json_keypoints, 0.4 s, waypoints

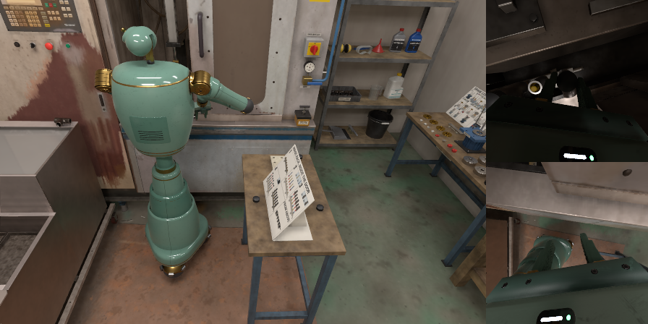R 319 -198 1026, 31 12 -94, 37 -93 0, 50. L 546 -80 1047, 32 -16 -93, -46 -89 0, 37. Base. Camera -1440 -398 1991, 79 -4 -61, -3 -100 3
{"right": {"points": [281.9, -213.2, 1139.1, 306.5, -165.8, 1026.1, 332.4, -230.6, 1026.1]}, "left": {"points": [507.6, -60.8, 1158.9, 532.9, -105.1, 1046.6, 558.8, -54.5, 1046.9]}, "base": [0.0, 0.0, 0.000]}

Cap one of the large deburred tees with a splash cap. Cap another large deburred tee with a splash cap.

{"right": {"points": [281.8, -213.7, 1139.3, 306.4, -166.3, 1026.3, 332.3, -231.1, 1026.3]}, "left": {"points": [508.2, -61.0, 1160.5, 541.7, -88.9, 1048.3, 550.9, -71.0, 1048.3]}, "base": [0.2, 0.1, 0.000]}
